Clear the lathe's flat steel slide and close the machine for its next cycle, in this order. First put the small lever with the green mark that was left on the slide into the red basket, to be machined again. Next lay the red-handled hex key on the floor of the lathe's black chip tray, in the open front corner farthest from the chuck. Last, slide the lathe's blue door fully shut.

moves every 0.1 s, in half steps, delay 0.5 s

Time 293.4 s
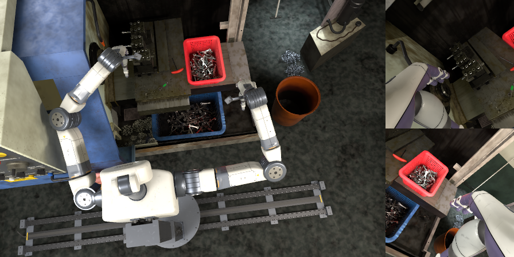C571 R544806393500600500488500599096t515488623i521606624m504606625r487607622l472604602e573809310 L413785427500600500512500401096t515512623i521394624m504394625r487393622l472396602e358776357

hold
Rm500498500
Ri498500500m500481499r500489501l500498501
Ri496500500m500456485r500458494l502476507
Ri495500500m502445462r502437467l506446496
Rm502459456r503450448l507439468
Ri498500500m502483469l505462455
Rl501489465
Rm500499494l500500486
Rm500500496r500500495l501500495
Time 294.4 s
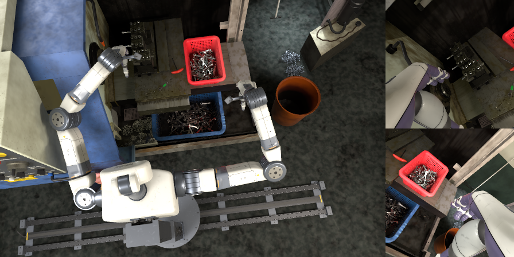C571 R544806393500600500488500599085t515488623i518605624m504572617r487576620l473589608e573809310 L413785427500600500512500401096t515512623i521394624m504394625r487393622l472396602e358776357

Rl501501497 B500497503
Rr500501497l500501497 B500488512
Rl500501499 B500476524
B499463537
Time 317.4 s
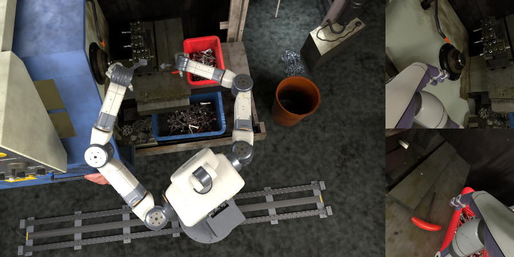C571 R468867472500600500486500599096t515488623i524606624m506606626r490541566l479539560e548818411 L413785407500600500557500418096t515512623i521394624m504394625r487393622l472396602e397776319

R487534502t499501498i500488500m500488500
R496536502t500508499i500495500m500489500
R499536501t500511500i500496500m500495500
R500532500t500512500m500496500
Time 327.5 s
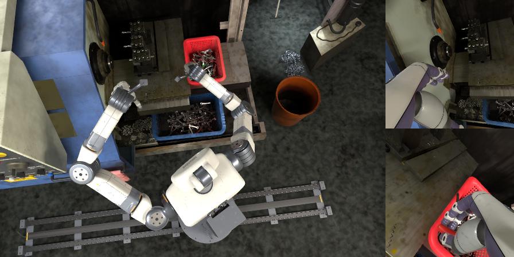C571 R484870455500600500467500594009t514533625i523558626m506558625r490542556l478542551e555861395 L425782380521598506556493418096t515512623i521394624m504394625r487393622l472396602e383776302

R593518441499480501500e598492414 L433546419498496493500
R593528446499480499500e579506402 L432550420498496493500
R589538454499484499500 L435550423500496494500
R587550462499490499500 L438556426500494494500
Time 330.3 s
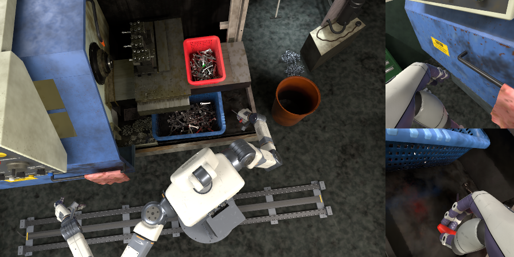C571 R566967424500600499440501580009t514533625i523558626m506558625r490542556l478542551e588882335 L335865279505589546597507476096t515512623i521394624m504394625r487393622l472396602e408809188

L451530531519518506500
L471524533516518501500
L482528535514522496500
L487536542514526491500
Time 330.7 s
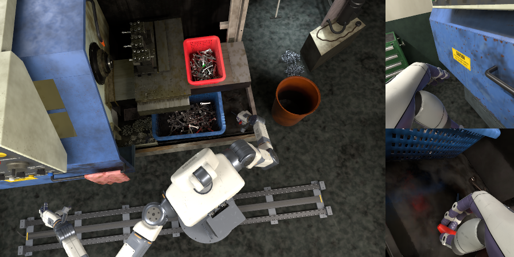C571 R566974424500600499440501580009t514533625i523558626m506558625r490542556l478542551e585885337 L313871276485583554597524490096t515512623i521394624m504394625r487393622l472396602e401815192

L497540540511526488500
L500532533509520490500
L502516518
L503506505501504499500
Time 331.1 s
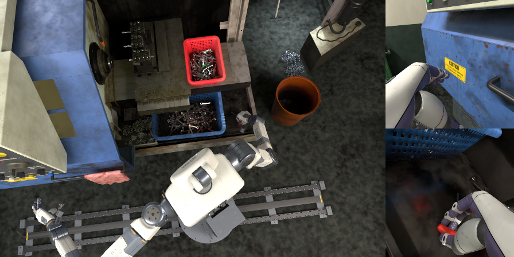C571 R566975424500600499440501580009t514533625i523558626m506558625r490542556l478542551e585885337 L302878282488573567594531483096t515512623i521394624m504394625r487393622l472396602e388813203

hold
hold
hold
hold
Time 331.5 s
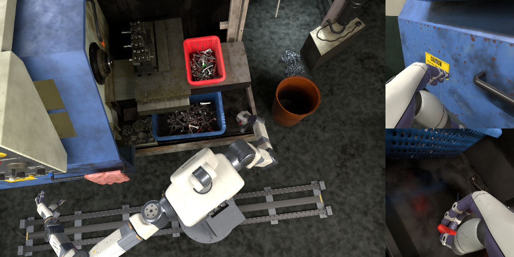C571 R566975424500600499440501580009t514533625i523558626m506558625r490542556l478542551e585885337 L301885290505568573591527469096t515512623i521394624m504394625r487393622l472396602e379814214

hold
L497498500
hold
L499500501
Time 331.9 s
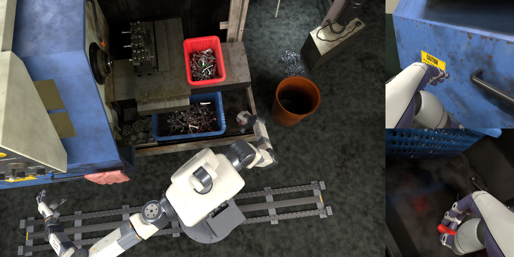C571 R566975424500600499440501580009t514533625i523558626m506558625r490542556l478542551e585885337 L302885291507567574591526467096t515512623i521394624m504394625r487393622l472396602e378815216

hold
hold
R500498500t502513496i499493497m500494497
R500496500t500503499i500498499m500498499
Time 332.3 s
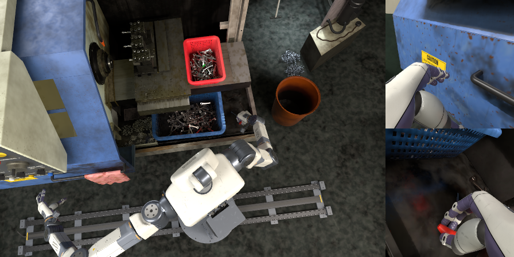C571 R566975424500600499440501580009t514533625i523558626m506558625r490542556l478542551e585885337 L301885291507567574591526467096t515512623i521394624m504394625r487393622l472396602e378815216

R500494500t500498500i500502500m500502500
R499494499t500497500i500504500m500504500
R499494499t500494500i500507500m500507500r500500501l500500501
R499494499t501487500i500514500m500514500r500500503l500499504
R499494499t501490500i500511500m500511500r500499504l500499503
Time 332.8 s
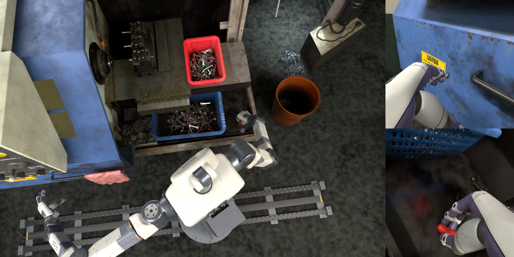C571 R566975424500600499440501580010t514533625i523558625m506558625r490542556l478542551e585885337 L301885291507567574591526467096t515512623i521394624m504394625r487393622l472396602e378815216

R500490500t501495500r500498507l501498505
R500470500l500500503
R499444501r500500503l500500503 L500500503
R501418501r500500502l500500502 L501506520
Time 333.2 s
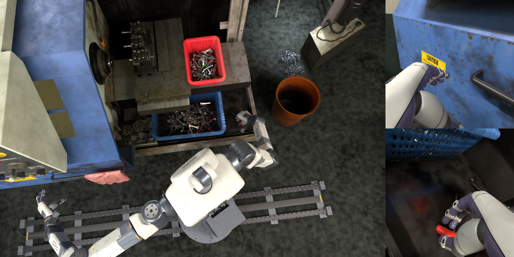C571 R566973424500600499440501580021t514528625i523564625m506564625r490542557l478542551e586884336 L301885291507567574591526467096t515512623i521394624m504394625r487393622l472396602e378815216

R503400500r500500502 L501512538
R500390494 L500516554
R497388489l501500501 L499516558e481508537
R496390475 L501516559e480508538
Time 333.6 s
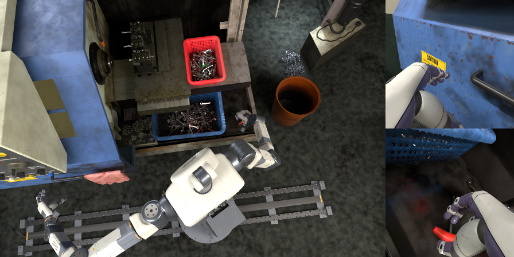C571 R566969424500600499440501580038t515520625i523573625m506573625r490540564l478540557e587883335 L301885291507567574591526467096t515512623i521394624m504394625r487393622l472396602e378815216

R495396461e530468454 L505516555e484508534
R493404445l500499501 L511512542501500501500
R491408438 L516504525
R492414434 L520502510
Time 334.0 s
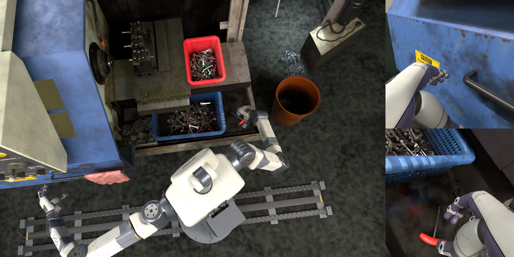C571 R566948423501600500440501580038t515521625i523573625m506573625r490540566l478540558e596877330 L301888300507567574591526467096t515512623i521394624m504394625r487393622l472396602e376816219

R492418434 L523500504
R491436447 L524500503
R494454465 L526500504
R499478483 L523500504i502508503
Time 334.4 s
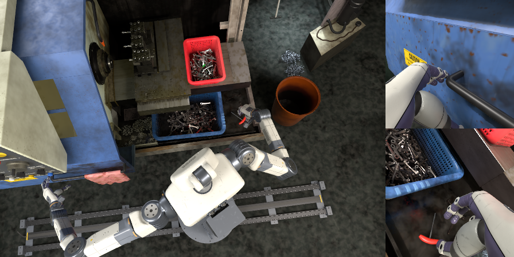C571 R564926415500600500440500580038t515521625i523573625m506573625r490540566l479539559e603870320 L302891310507567574591527468096t515512623i521394624m504394625r487393622l472396602e372818226

R504494496 Li502511505
Li503514506
Li503515506
Li503517507
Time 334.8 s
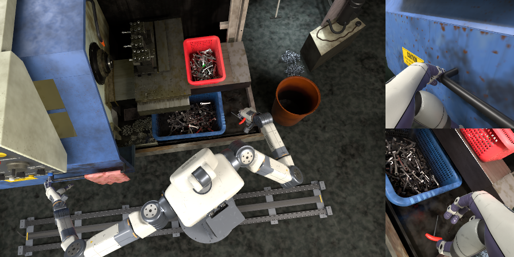C571 R562910402501600500440500580038t515521625i523573625m506573625r490540566l478539560e607863309 L306891310506567574591526468096t515512623i519387621m504394625r487393622l472396602e373818224

Li503517506
Li502516505
R506502500 Li502515505
hold
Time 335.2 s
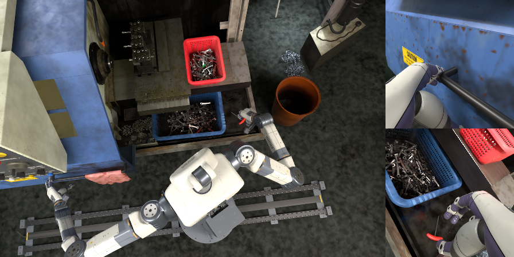C571 R562909401500600499440501580038t515521625i523573625m506573625r490540566l478539560e607862307 L307891311507567574591526469096t515512623i519386621m504394625r487393622l472396602e374817223

hold
hold
Li500509502
Li500508502
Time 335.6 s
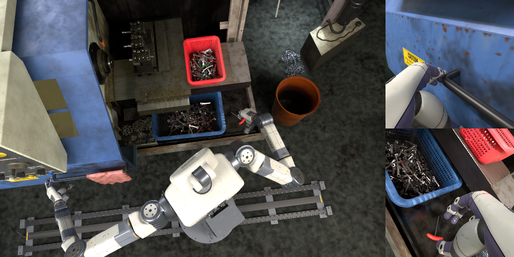C571 R562909401500600499440501580038t515521625i523573625m506573625r490540566l478539560e607862307 L307890311506567574591526469096t515512623i522395624m504394625r487393622l472396602e374817223

Li500507502 B499498500
Li500506502 B499497500
Li500507502 B498496500
B497496500
B497494500
B497493500
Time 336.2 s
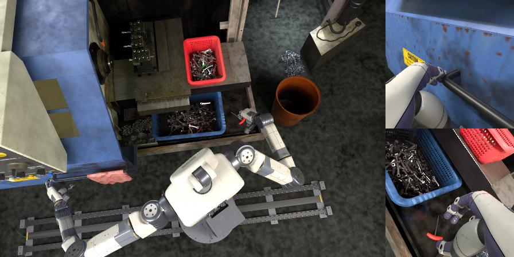C571 R562909401500600499440501580038t515521625i523573625m506573625r490540566l478539560e607862307 L307890311506567574591527468096t515512623i522397625m504394625r487393622l472396602e374817223

Li501511504 B496493500
Li501512504 B495492500
B495491500
B495491500
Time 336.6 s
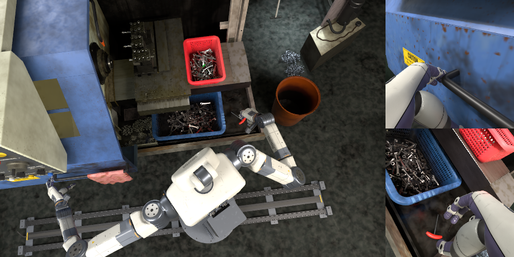C571 R564909401500600499440501580038t515521625i523573625m506573625r490540566l478539560e609862307 L308890311506566574591526469096t515512623i521392623m504394625r487393622l472396602e376817223

B495491500
Li501512504 B495490500
B495490500
Li501513504 B495491500
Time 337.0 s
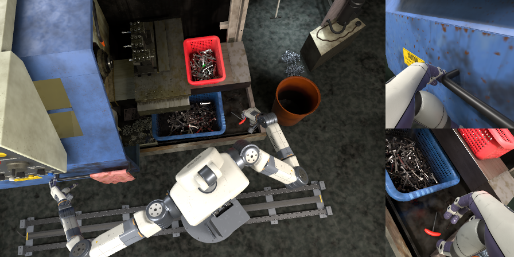C571 R568909402500600499440501580038t515521625i523573625m506573625r490540566l478539560e612862307 L312890311506567574591526469096t515512623i521393624m504394625r487393622l472396602e379817223

B495491500
B495491500
Li502513504 B495491500
B496492500
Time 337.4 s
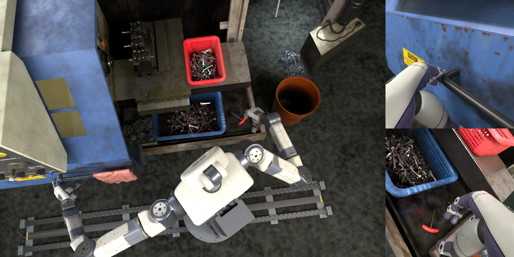C571 R572909402500600499440501580038t515521625i523573625m506573625r490540566l478539560e617862308 L317890312506567574591526469096t515512623i521393624m504394625r487393622l472396602e383817224

B496492500
B496493500
B497494500
B498495500
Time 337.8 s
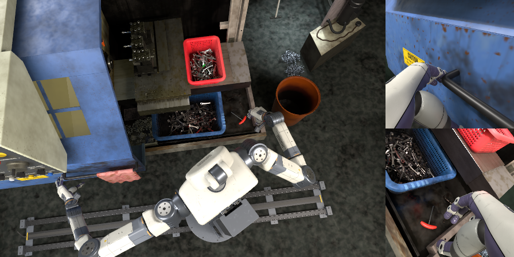C571 R577909403500600499440501580038t515521625i523573625m506573625r490540566l478539560e621862308 L321890312506567574591526469096t515512623i521394624m504394625r487393622l472396602e388817225

L510502504 B498496500
Li500511503
Li500510503 B499499500
hold
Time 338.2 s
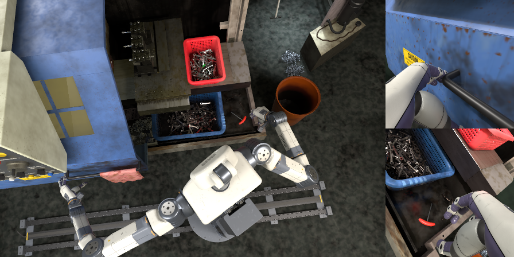C571 R580909403500600499440501580038t515521625i523573625m506573625r490540566l478539560e625862309 L325890313506567574591526469096t515512623i522395624m504394625r487393622l472396602e392817225

B500499500
Li501509503 B499498500
B498497500
Li501509503 B498496500
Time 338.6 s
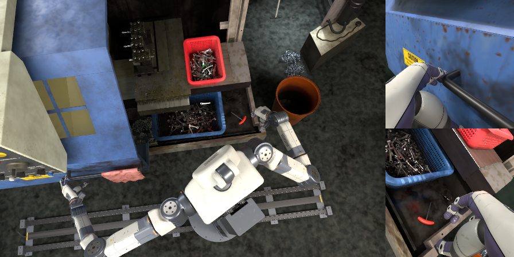C571 R582909403500600499440501580038t515521625i523573625m506573625r490540566l478539560e627862309 L327890313506567574591526469096t515512623i521396625m504394625r487393622l472396602e393817225

B498495500
B497494500
Li501510503 B496493500
B496493500
B496492500
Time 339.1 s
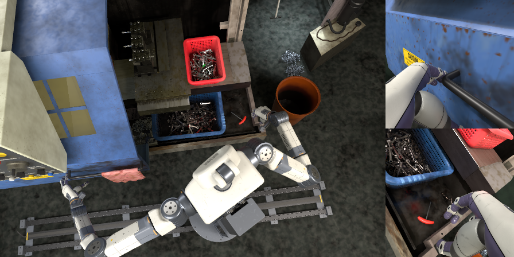C571 R582909403500600499440501580038t515521625i523573625m506573625r490540566l478539560e628862309 L327890313506567574591526469096t515512623i521395624m504394625r487393622l472396602e394817225

Li502513504 B495491500
Li502514504 B495491500
B495491499
Li502514504 B495491499
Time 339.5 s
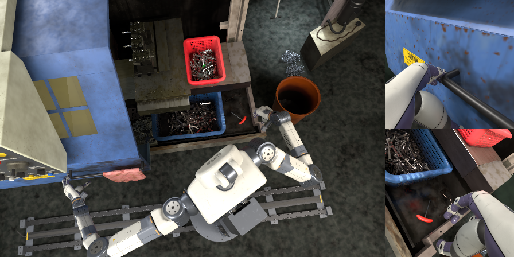C571 R585909404500600499440501580038t515521625i523573625m506573625r490540566l478539560e630862310 L330890313506567574591526469096t515512623i521392623m504394625r487393622l472396602e397817226

Li502513504 B495490500
Li502513504 B495490500
B495490500
B495491500
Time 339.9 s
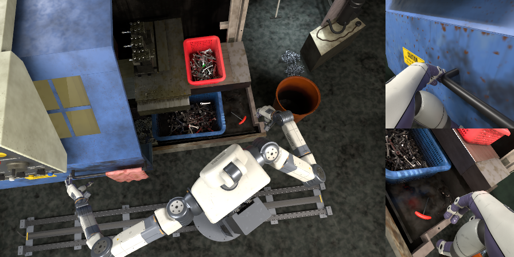C571 R589909404500600499440501580038t515521625i523573625m506573625r490540566l478539560e634862310 L334890314506567574591526469096t515512623i521392623m504394625r487393622l472396602e401817226

Li502515504 B495492500
B496492500
Li502514504 B496493500
Li502512503 B496494500
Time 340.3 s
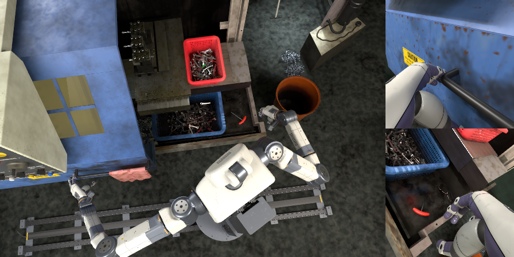C571 R594909405500600499440501580038t515521625i523573625m506573625r490540566l478539560e639862310 L338890314506567574591526469096t515512623i521392623m504394625r487393622l472396602e405817227

Li502512503 B497494500
B498495500
B498496500
hold
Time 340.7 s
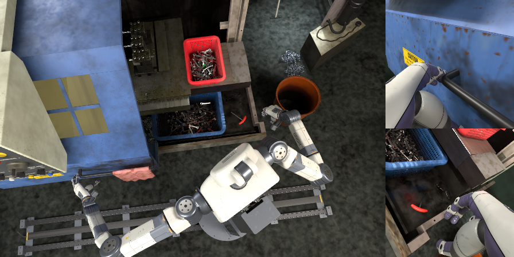C571 R598909405500600499440501580038t515521625i523573625m506573625r490540566l478539560e643862311 L343890315506567574591526469096t515512623i521396625m504394625r487393622l472396602e410817227

Li502512503 B499499500
hold
Li501512503 B500499500
B499498500
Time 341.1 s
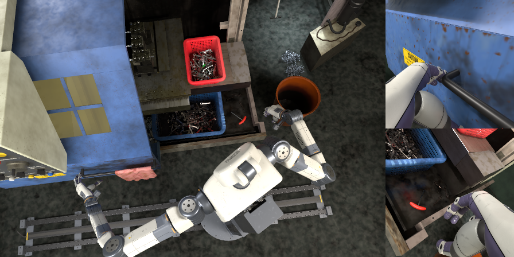C571 R601909405500600499440501580038t515521625i523573625m506573625r490540566l478539560e646862311 L345890315506567574591526469096t515512623i521397625m504394625r487393622l472396602e412817228

B498497500
B498496500
B497495500
B497494500
